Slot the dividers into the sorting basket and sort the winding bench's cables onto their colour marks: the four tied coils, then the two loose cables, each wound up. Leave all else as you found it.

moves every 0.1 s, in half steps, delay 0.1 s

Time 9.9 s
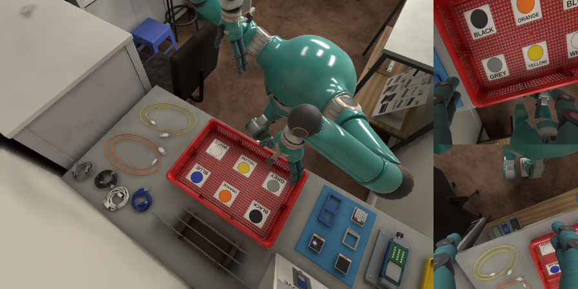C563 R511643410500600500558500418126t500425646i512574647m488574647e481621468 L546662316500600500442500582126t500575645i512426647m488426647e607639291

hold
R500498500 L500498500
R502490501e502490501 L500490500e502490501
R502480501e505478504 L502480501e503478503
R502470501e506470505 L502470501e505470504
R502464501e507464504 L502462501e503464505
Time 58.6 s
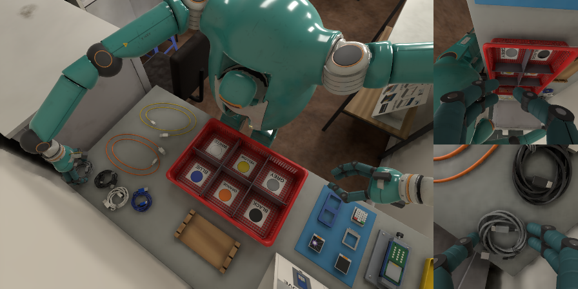C563 R371697326500600499517499402067t500455646i512538647m488540647e419616378 L578646295447577536443499418019t500519645i512482646m488482646e652578330

R501502502t500510499i500493499m500492499
hold
Ri500492499m500491499
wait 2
R501474502
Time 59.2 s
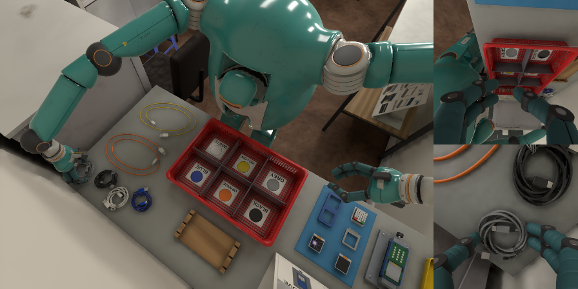C563 R371697326500600499517499402065t500456646i512538646m488539647e418615379 L578646295447577536443499418019t500519645i512482646m488482646e652578330

R503442500
R500416500e485428518
R506412501e492428516
R519412499e492422523
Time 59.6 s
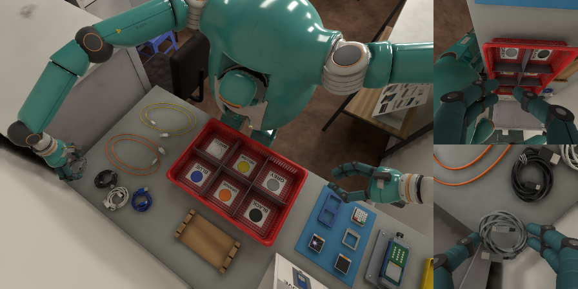C563 R371685326500600499517499402065t500456646i512537647m488539647e416606382 L578646295447577536443499418019t500519645i512482646m488482646e652578330

R540420498e494418529
R569448498e499424530
R594474495e499438530
R607492493e499458523
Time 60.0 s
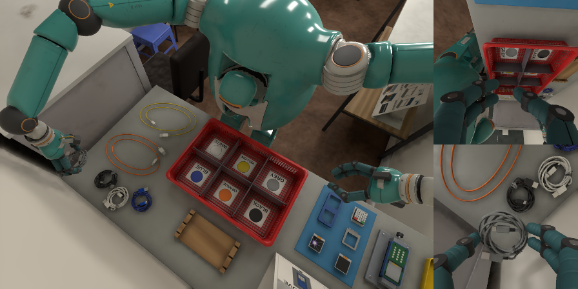C563 R382670325500600499517499402065t500456646i512537647m488539647e415588388 L578646295447577536443499418019t500519645i512482646m488482646e652578330

R611500491e505466511
R608498487e512466499
R608502490e518470490
R608504490e520472483
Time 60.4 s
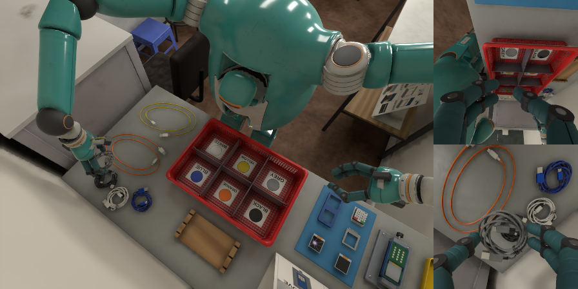C563 R409671323500600499517499402065t500456646i512537647m488539647e417578390 L578647295447577536443499418019t500519645i512482646m488482646e652578330

R608498487e524470478
R610506493e526478472
R609502495e531476471
R610500489e536478465
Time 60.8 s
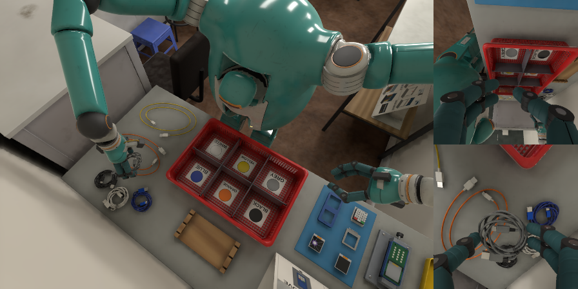C563 R429670321500600499517499402065t500456646i512537647m488539647e421574386 L578646295447577536443499418019t500519645i512482646m488482646e652578330

R611508491e538484456
R610504489e542484456
R608502490e548486457
R608500490e552486456
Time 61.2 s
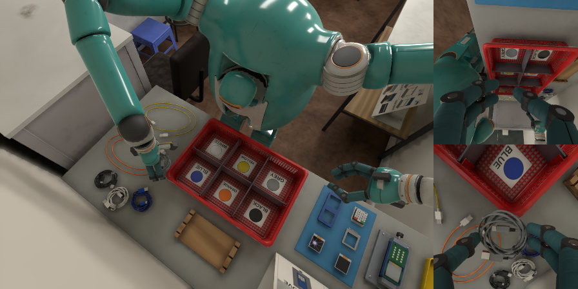C563 R453671319500600499517499402065t500456646i512537647m488539647e429569377 L578647295447577536443499418019t500519645i512482646m488482646e652579330

R606502491e557490455
R608502490e558494454
R608496487e566490458
R609504492e568498457
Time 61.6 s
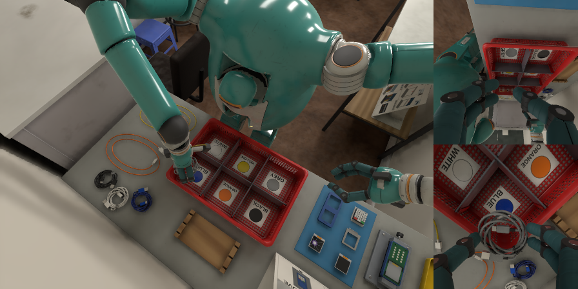C563 R476671317500600499517499402065t500456646i512537647m488539647e442566367 L578646295447577536443499418019t500519645i512482646m488482646e652578330

R606500491e570498461
R609502492e572502464
R609502492e576506466
R610498489e579508469
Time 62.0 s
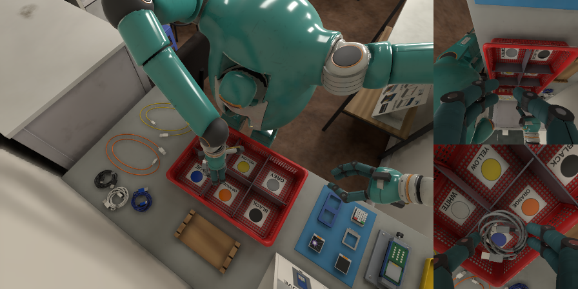C563 R499672315500600499517499402065t500456646i512537647m488539647e457566358 L578646295447577536443499418019t500519645i512482646m488482646e652578330

R610502489e579516469
R607502488e578516475
R606500491e579518481
R605502492e579522484
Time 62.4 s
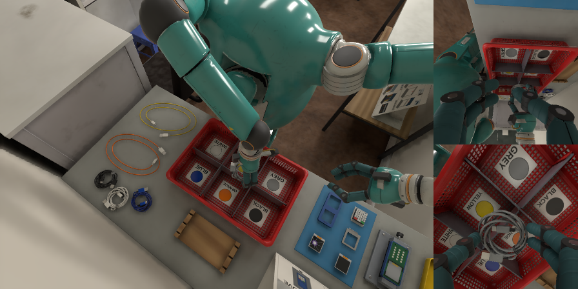C563 R523672312500600499517499402065t500456646i512537647m488539647e475569352 L578646295447577536443499418019t500519645i512482646m488482646e652578330

R606502491e581526487
R599516494e577536488
R584528495e570540492
R551548496e547544491
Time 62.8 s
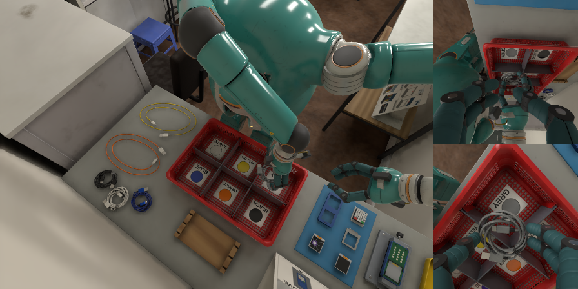C563 R547675311500600500517500402065t500456646i512537647m488539647e496577349 L578646295447577536443499418019t500519645i512482646m488482646e652578330

R520560498e528544490
R504564499
R502556499
R500550500
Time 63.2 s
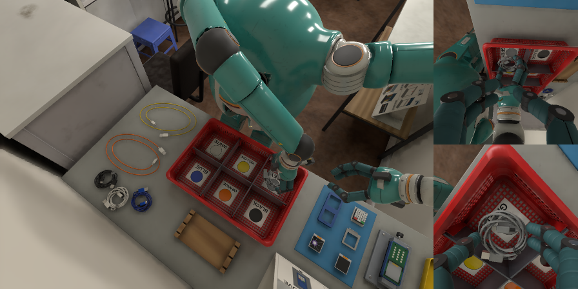C563 R550688311500600500517499402065t500456646i512537647m488539647e500587347 L578646295447577536443499418019t500519645i512482646m488482646e652578330

R500540500
R500534500
R500530500
R500518500
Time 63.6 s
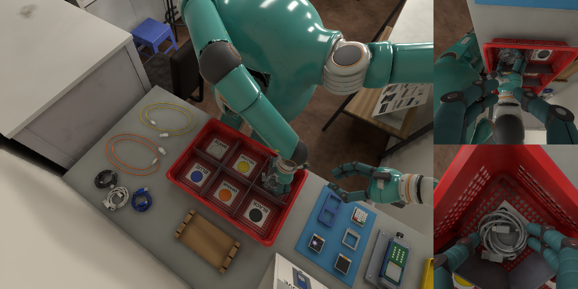C563 R550695311500600499517499402065t500456646i512537647m488539647e501591346 L578646295447577536443499418019t500519645i512482646m488482646e652578330

R500506500
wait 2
Rt500504500i500497500m500496500
Rt500501500i500500501m500500501
Rt500498500i500502500m500502500
Rt500497500i500503500m500503500
Rt500496500i500504500m500504500
Rt500494500i500510500m500508500
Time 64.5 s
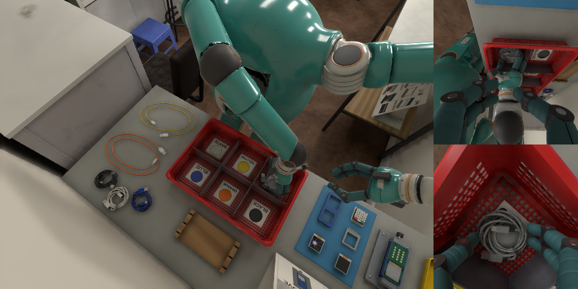C563 R550697310500600499517499402069t500453645i512539647m488541647e501593346 L578646295447577536443499418019t500519645i512482646m488482646e652578330

Rt500494500i500512500m500509500
Ri500512500m500509500
Rt500499500i500509500m500507500
Rm500505500
